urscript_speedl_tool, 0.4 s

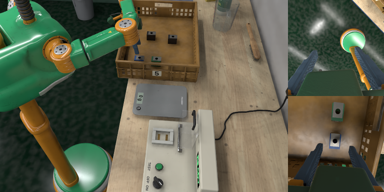R -44 760 911, 16 99 -3, -10 -1 -99, 56. L -322 581 1127, 0 100 0, 63 0 -78, 80. Camera 870, -2 77 64, 100 2 0

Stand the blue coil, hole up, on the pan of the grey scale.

speedl(in_tool([-0.013, -0.006, 0.149, 0.00, 0.00, 0.01]), a=5) # right
rq_move(76) # right
speedl(in_tool([0.000, 0.000, 0.000, 0.00, 0.00, 0.00]), a=5) # left
rq_move(0) # left
